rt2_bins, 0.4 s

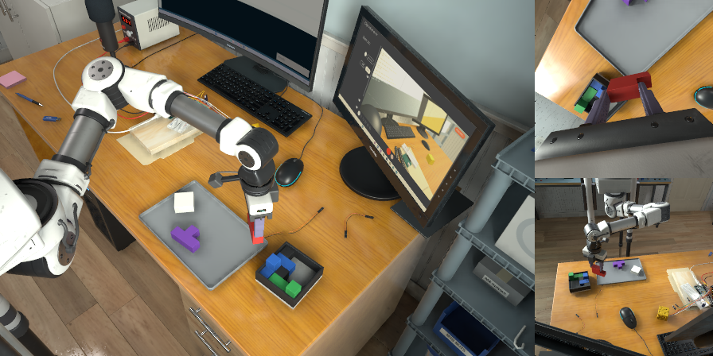R 620 -174 876, -1 0 -100, 58 81 0, 49. Base. Camera 183 -597 1661, 51 46 -73, 68 -73 2

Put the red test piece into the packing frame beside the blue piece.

0 142 85 129 128 129 185 170 128 128 128
